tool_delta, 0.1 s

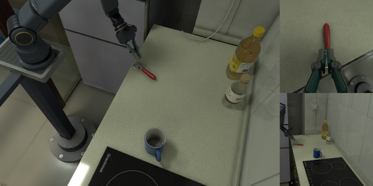R -5 785 703, 50 69 -53, -73 0 -69, 3. Camera 1656, 1 84 54, 100 -1 0

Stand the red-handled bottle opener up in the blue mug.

R500500500500500500497
